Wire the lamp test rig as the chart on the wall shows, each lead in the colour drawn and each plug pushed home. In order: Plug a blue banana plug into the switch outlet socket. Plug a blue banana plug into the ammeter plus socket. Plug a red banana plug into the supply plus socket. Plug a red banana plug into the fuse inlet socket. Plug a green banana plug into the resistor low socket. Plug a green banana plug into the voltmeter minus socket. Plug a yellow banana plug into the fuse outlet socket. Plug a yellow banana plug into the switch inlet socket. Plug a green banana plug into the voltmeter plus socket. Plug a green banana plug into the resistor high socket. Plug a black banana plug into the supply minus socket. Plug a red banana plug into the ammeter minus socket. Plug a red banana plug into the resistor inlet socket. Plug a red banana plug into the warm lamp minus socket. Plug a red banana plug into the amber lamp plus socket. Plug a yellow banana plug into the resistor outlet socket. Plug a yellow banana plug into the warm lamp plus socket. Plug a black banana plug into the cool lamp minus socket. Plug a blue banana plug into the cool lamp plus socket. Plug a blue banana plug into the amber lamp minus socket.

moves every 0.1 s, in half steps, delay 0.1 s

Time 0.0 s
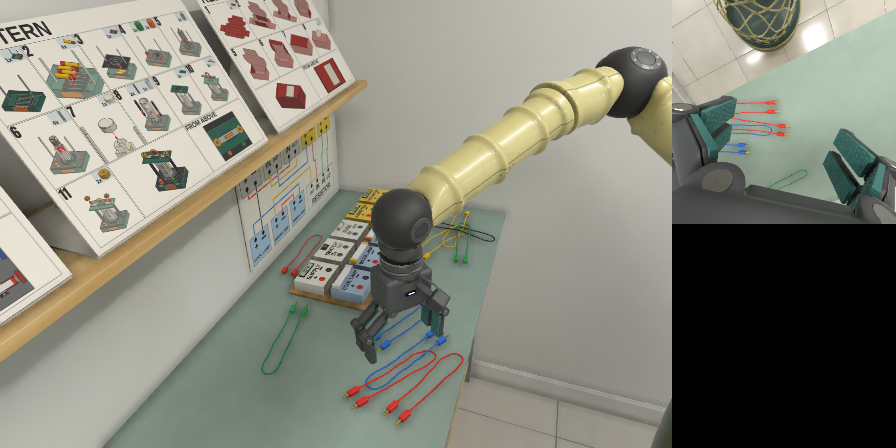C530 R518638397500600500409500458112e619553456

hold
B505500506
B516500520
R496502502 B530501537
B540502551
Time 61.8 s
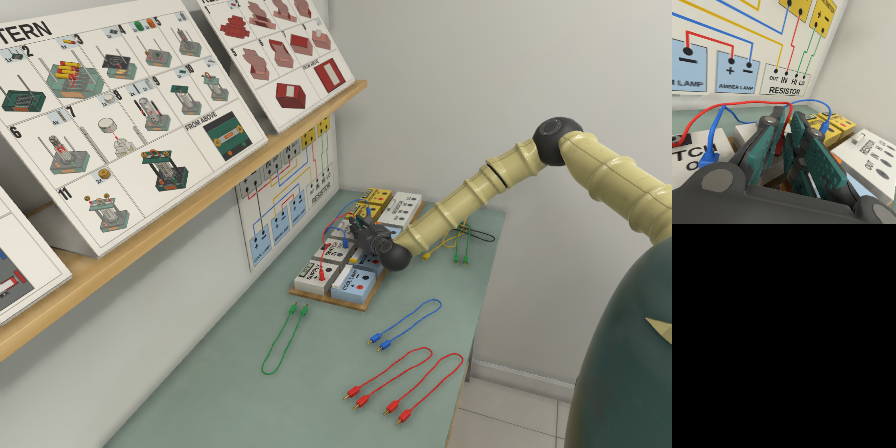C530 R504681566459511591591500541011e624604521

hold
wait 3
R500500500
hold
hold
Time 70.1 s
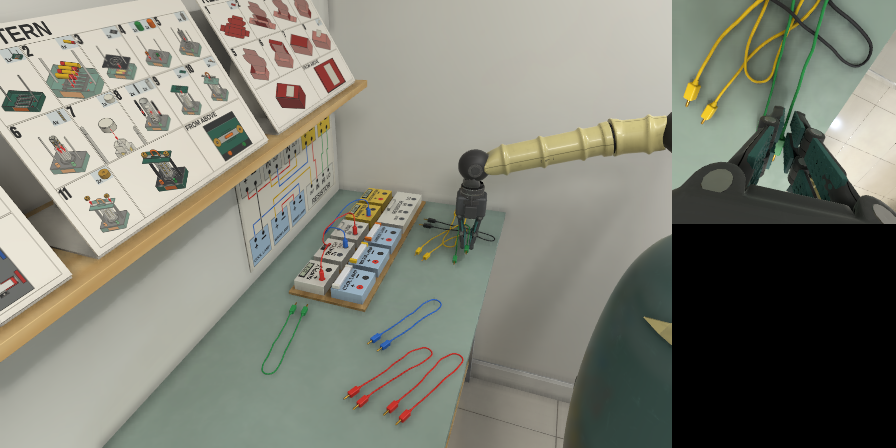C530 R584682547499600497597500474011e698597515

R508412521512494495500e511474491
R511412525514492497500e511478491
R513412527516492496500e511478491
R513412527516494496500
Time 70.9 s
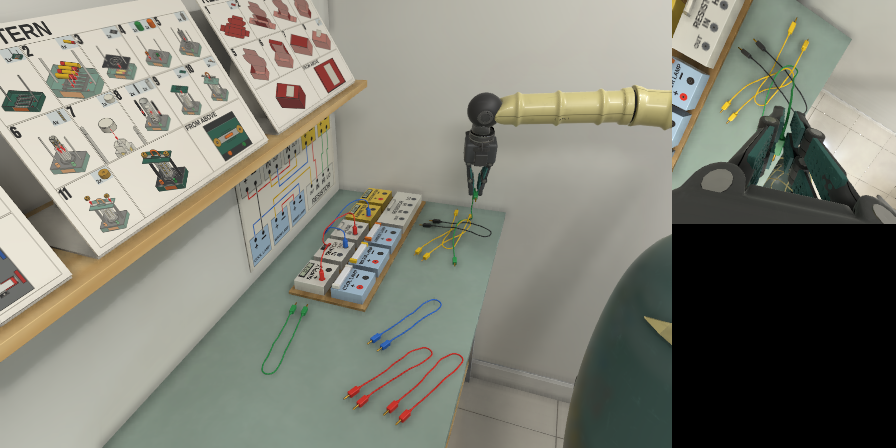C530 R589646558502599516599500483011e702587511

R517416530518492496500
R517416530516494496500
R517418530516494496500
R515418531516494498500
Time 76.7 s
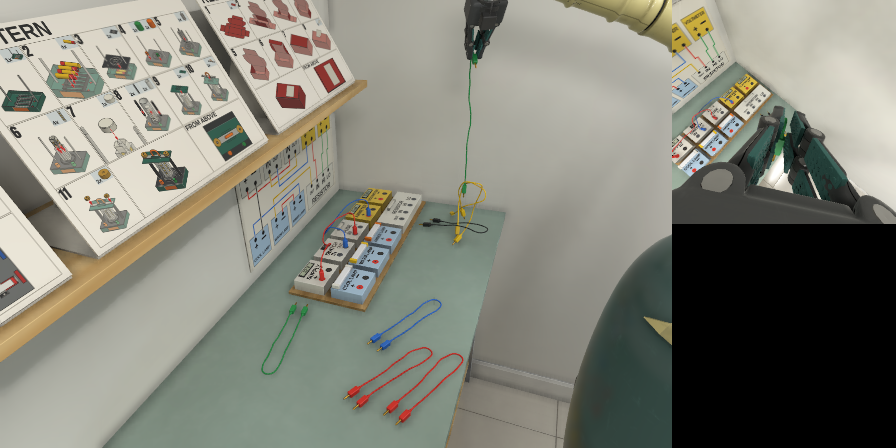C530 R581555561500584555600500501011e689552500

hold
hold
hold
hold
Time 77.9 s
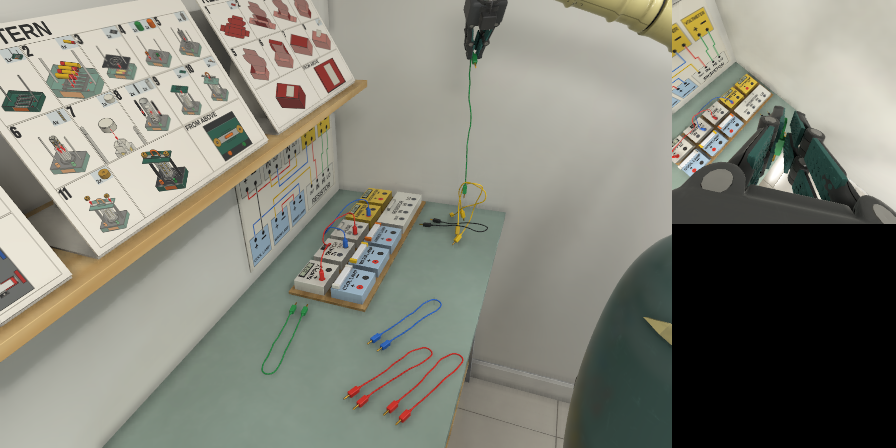C530 R580555560500584555600500501011e689551500

R487550473
R484564461
R481572454
R479574452
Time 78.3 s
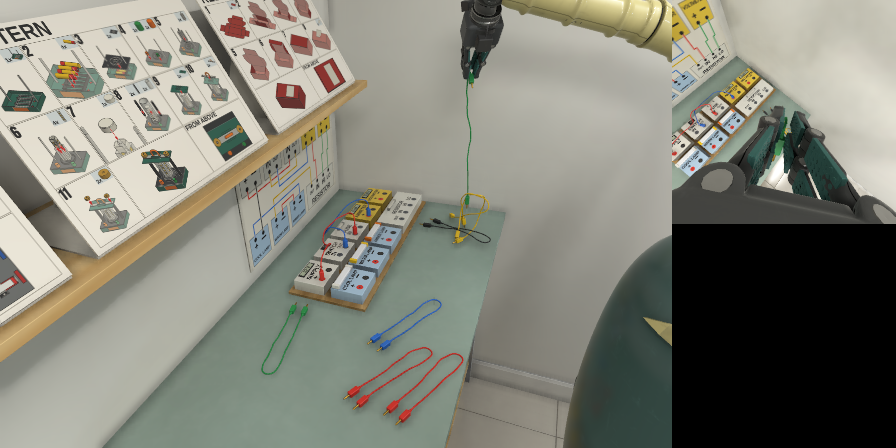C530 R578568554500583556600500501011e690555502

R479574452
R479572450
R478568448
R480566446e493516511
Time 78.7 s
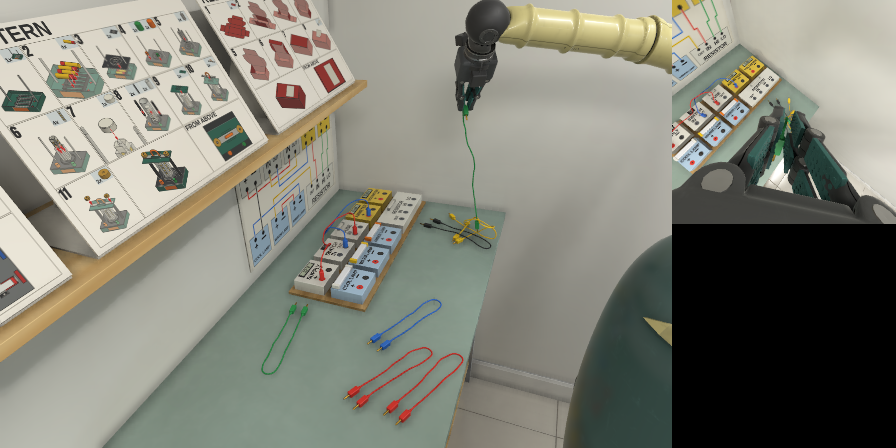C530 R573584543500583556600500501011e691558503

R480566444e491516513
R478566444
R478564440
R477562434
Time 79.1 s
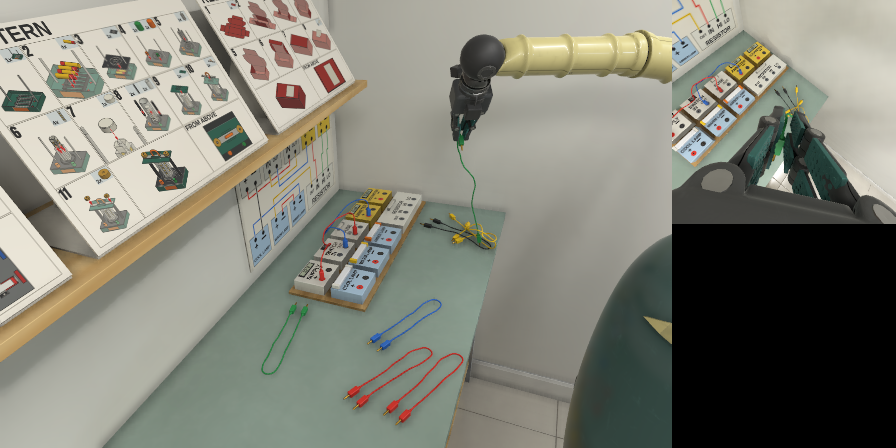C530 R568601529500583555600500501011e688561506

R477558432
R477554432
R475550432
R473548430e457496509
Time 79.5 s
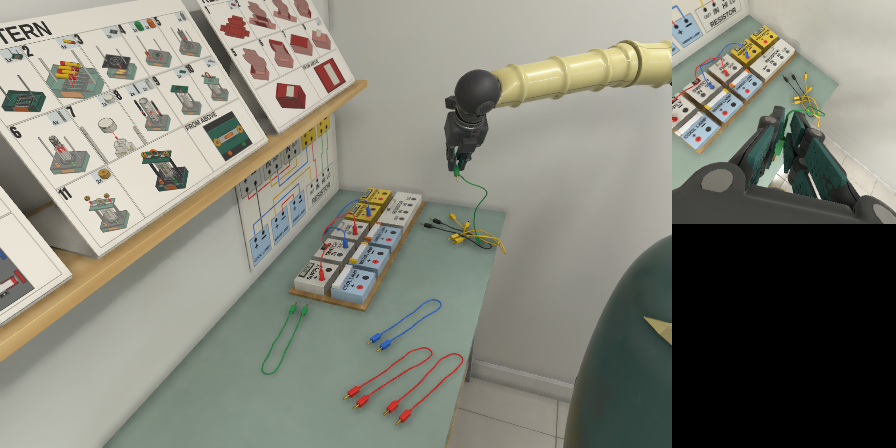C530 R563613514500583556600500501011e681559507

R472544429e450496507
R472540427e446490504
R474538422e442486502
R473538420
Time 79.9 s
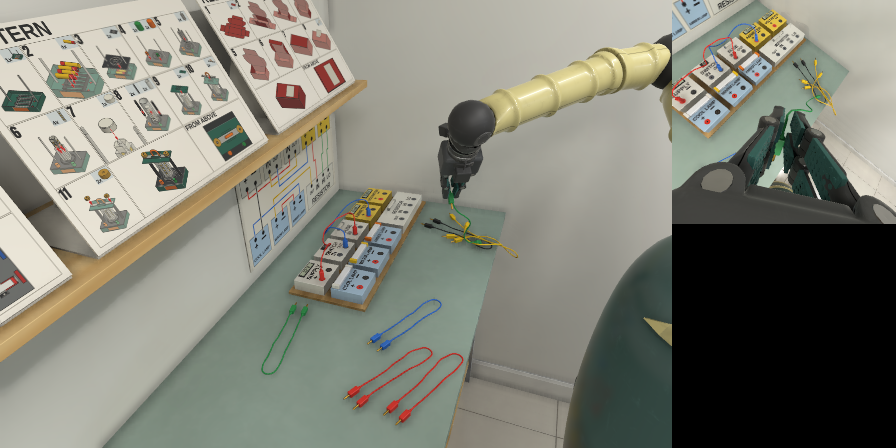C530 R558621500500583555600500501011e672558508

R472534423
R472530423
R472528421
R469526419e419486492
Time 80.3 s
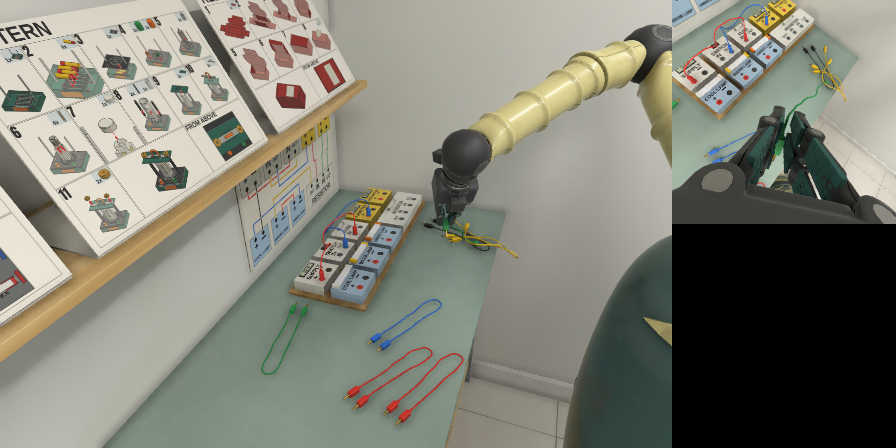C530 R551630480500583555600500501011e652553507

R467522419e416488489
R468520421e416486483
R469518419e415484479
R472516421e419484474
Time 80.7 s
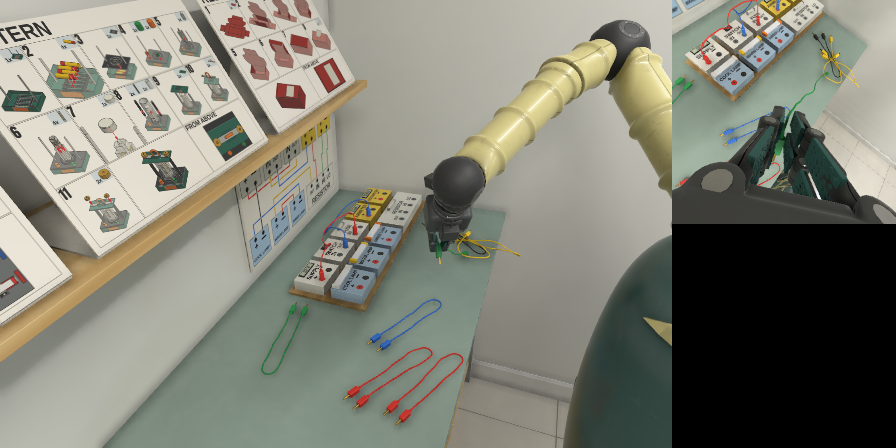C530 R545634465500583555600500501011e638550504

R475514432e429488475
R478510446e444492480
R484506461e458496484
R489506473
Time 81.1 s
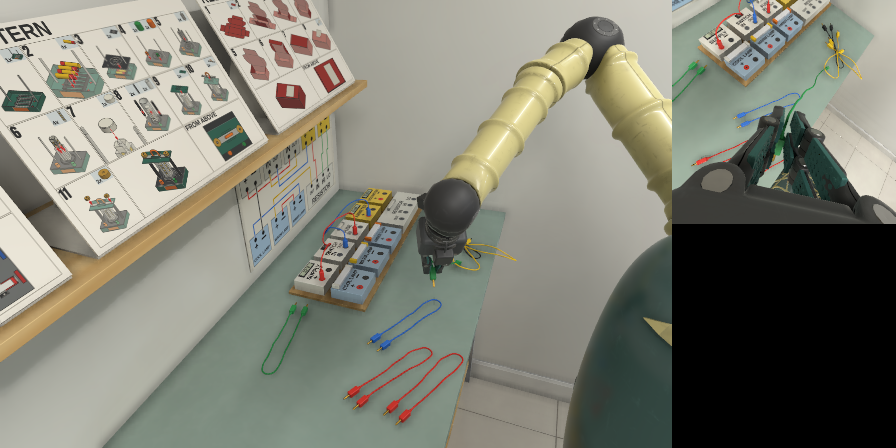C530 R540637451500583555600500501011e622547499

R494504485
hold
hold
hold
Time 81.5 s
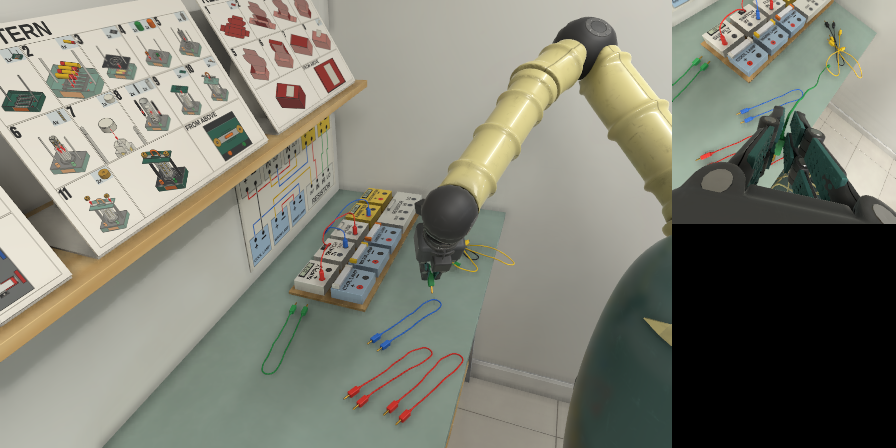C530 R539637448500584555600500501011e618547497

hold
R500498500
hold
hold
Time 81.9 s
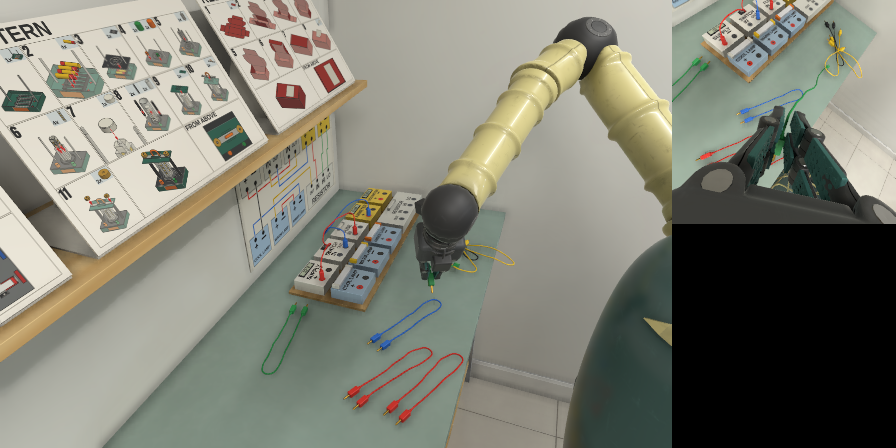C530 R539637448500584555600500501011e618547497

hold
hold
hold
hold
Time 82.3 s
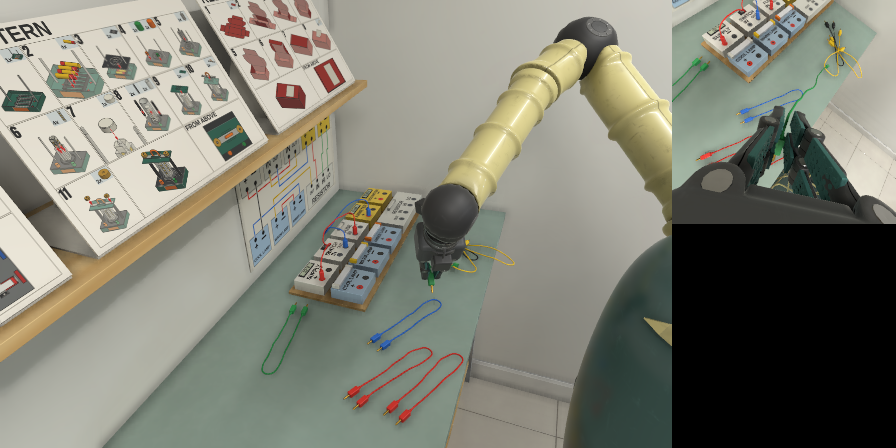C530 R539637448500584555600500501011e618547497

hold
hold
hold
hold
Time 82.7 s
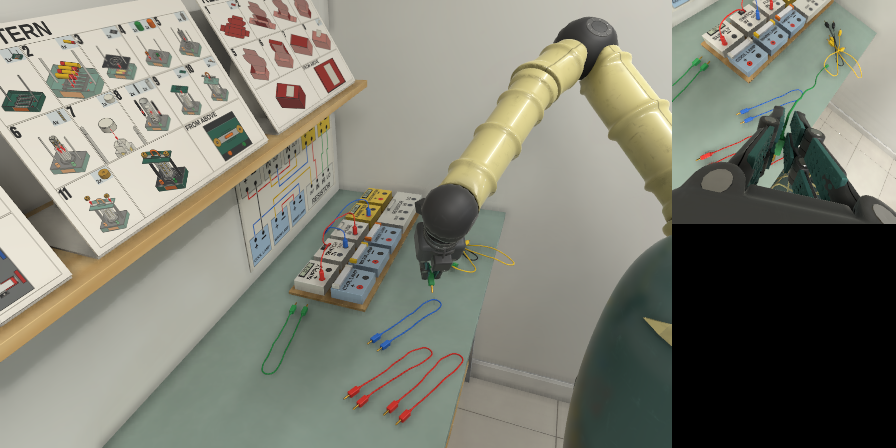C530 R539637448500584555600500501011e618547497

hold
hold
hold
hold
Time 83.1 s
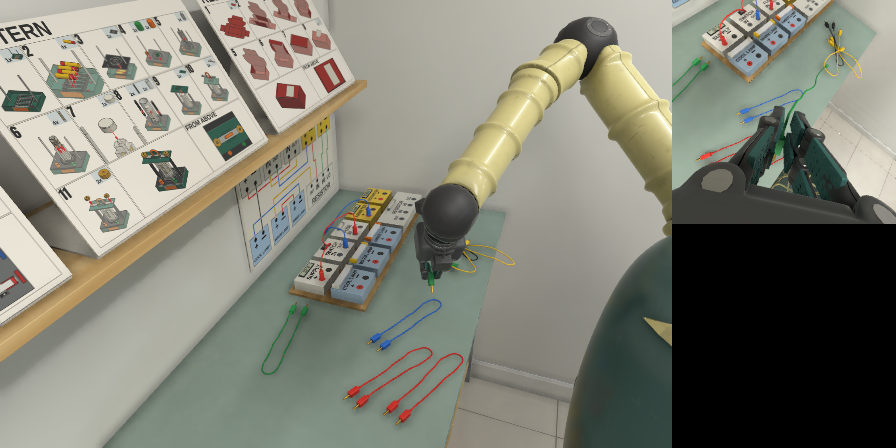C530 R539637448500584555600500501011e618547497

hold
hold
hold
hold
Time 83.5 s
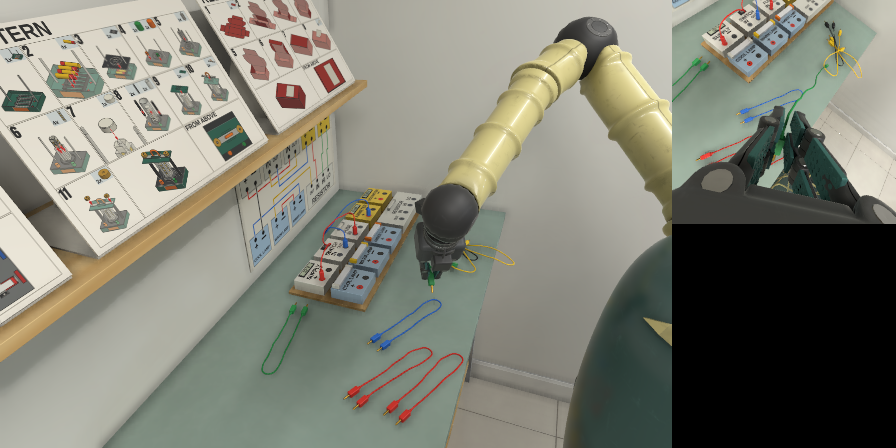C530 R539637448500584555600500501011e618547497

hold
hold
hold
hold
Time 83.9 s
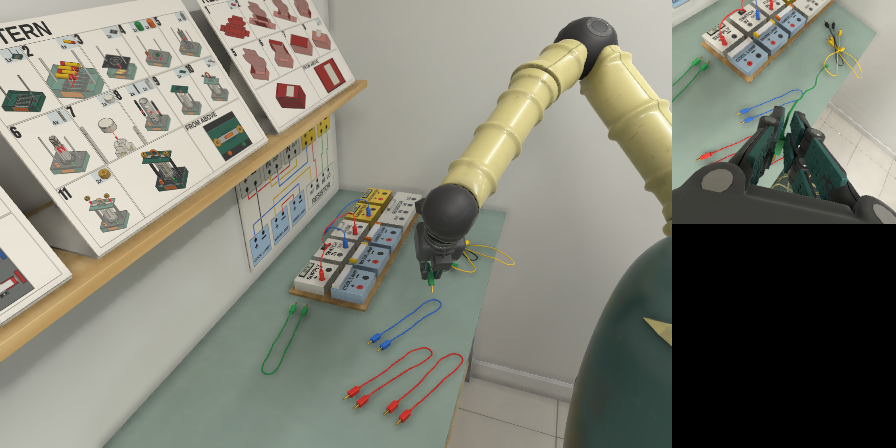C530 R539637448500584555600500501011e618547497

hold
hold
hold
hold
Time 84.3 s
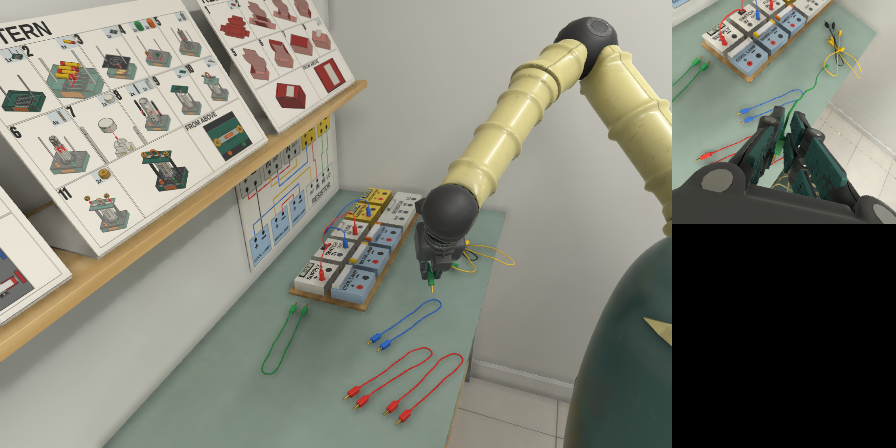C530 R539637448500584555600500501011e618547497

hold
hold
hold
hold
